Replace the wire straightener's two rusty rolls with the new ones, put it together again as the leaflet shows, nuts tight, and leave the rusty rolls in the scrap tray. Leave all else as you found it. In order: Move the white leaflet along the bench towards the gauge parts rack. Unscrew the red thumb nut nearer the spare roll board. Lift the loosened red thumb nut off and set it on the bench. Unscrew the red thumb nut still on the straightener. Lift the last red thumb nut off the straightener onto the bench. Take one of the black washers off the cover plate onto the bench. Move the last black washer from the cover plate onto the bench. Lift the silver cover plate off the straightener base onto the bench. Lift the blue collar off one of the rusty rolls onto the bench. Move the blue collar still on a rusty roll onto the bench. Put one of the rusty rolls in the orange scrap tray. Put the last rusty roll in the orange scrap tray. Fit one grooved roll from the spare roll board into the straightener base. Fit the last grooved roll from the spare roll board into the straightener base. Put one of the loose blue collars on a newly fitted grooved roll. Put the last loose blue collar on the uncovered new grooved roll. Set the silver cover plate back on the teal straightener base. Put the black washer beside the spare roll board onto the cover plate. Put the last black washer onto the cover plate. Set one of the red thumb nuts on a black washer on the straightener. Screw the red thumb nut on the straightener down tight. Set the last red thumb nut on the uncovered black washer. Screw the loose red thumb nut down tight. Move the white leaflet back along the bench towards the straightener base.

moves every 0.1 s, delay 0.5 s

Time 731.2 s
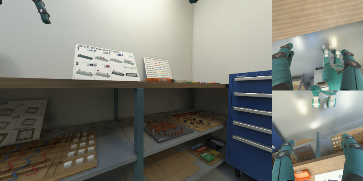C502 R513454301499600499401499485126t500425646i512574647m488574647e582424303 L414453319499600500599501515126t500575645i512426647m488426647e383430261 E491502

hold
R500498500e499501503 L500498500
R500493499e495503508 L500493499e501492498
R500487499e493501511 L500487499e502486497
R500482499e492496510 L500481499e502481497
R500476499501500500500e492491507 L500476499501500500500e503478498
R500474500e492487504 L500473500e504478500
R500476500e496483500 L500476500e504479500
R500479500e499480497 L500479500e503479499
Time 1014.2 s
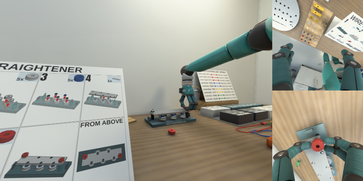C502 R576539391500600500515500401029t500476630i512523631m488522630e601464322 L384461254499600499575501566126t500575645i512426647m488426647e398436189 E459502

R500500500500502500500i500495500m500495500
R500500500500504500500t500500499i500499499m500499499
R500500500500509500500t500503497i500498498m500498498
R500500500500522500500t500506496i500495497m500496497
R500500500500537500500
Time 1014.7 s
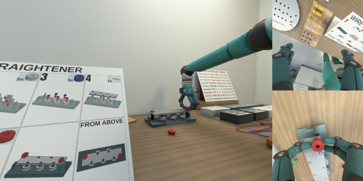C502 R577539391500600500517500401026t500478630i512521631m488521631e601465322 L384461254499600499575501566126t500575645i512426647m488426647e398436189 E459502

R500500500501550500500t500507497i500494498m500495498
R500499499501557500500i500494498m500495499
R500499499501560500500
R500500499500560500500t500507497i500494498
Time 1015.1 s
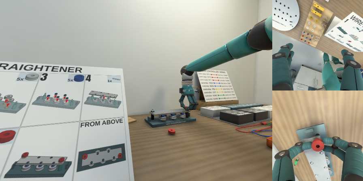C502 R577539391500600499499499400021t500480629i512519630m488518629e601465322 L384461254499600499575501566126t500575645i512426647m488426647e398436189 E459502

R499500499500560500500
R499500499501561500500
R499500499501561500500
R499500499501560500500e499496499
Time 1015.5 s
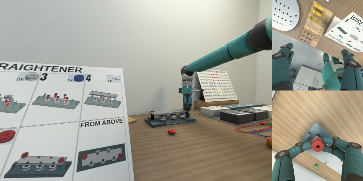C502 R577539391500600500436500423020t500480629i512518630m488516629e601465322 L384461254499600499575501566126t500575645i512426647m488426647e398436189 E459502

R499500499500560500500
R499500499500560500500
R499500500500561500500
R499500500501561500500
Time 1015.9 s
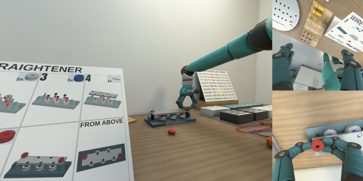C502 R577539391500600500400500503020t500480629i512518630m488516630e601465321 L384461254499600499575501566126t500575645i512426647m488426647e398436189 E459502

R498500500501560499500
R498500500501560499500
R499500500501561500500
R499500500501561500500
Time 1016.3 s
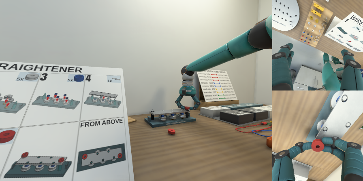C502 R577539391500600500439500580020t500480629i512518630m488516630e601464321 L384461254499600499575501566126t500575645i512426647m488426647e398436189 E459502

R499500500500560500500
R499500501500560500500e497498500
R499500501501561500500t500506498i500495498
R499500501501561500500
